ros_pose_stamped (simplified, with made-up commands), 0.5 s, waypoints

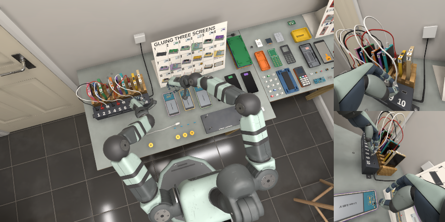R 597 -1 118, -12 12 -98, 74 67 -1, 11, tips 12 23 104, 13 56 105, 5 36 62, -8 34 55. L 592 176 120, 49 -41 -77, -65 -76 0, 5, tips 12 -26 105, 14 -49 106, 5 -38 53, -9 -37 47. Base. Camera 199 172 1253, 25 -9 -96, -28 -96 2
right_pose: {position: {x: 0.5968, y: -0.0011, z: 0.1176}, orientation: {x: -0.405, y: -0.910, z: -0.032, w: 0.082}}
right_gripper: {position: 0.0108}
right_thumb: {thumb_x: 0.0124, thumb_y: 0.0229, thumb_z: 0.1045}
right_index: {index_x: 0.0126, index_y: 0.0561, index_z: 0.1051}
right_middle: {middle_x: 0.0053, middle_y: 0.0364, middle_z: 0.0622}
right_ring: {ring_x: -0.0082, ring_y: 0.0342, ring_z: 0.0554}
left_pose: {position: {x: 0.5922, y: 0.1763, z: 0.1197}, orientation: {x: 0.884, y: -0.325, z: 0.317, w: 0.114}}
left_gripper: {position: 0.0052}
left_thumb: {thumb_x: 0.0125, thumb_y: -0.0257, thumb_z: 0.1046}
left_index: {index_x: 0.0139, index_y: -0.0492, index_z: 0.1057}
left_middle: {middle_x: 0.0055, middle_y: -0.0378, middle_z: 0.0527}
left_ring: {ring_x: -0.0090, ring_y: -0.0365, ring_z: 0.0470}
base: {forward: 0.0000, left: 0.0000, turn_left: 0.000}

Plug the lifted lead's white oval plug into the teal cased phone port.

right_pose: {position: {x: 0.5969, y: -0.0015, z: 0.1175}, orientation: {x: -0.405, y: -0.910, z: -0.032, w: 0.082}}
right_gripper: {position: 0.0105}
right_thumb: {thumb_x: 0.0123, thumb_y: 0.0230, thumb_z: 0.1045}
right_index: {index_x: 0.0125, index_y: 0.0558, index_z: 0.1051}
right_middle: {middle_x: 0.0052, middle_y: 0.0364, middle_z: 0.0628}
right_ring: {ring_x: -0.0082, ring_y: 0.0336, ring_z: 0.0549}
left_pose: {position: {x: 0.5940, y: 0.1689, z: 0.1155}, orientation: {x: 0.893, y: -0.220, z: 0.382, w: 0.086}}
left_gripper: {position: 0.0000}
left_thumb: {thumb_x: 0.0139, thumb_y: -0.0356, thumb_z: 0.1018}
left_index: {index_x: 0.0151, index_y: -0.0391, index_z: 0.1016}
left_middle: {middle_x: 0.0055, middle_y: -0.0374, middle_z: 0.0529}
left_ring: {ring_x: -0.0090, ring_y: -0.0361, ring_z: 0.0470}
base: {forward: -0.0002, left: 0.0002, turn_left: 0.000}
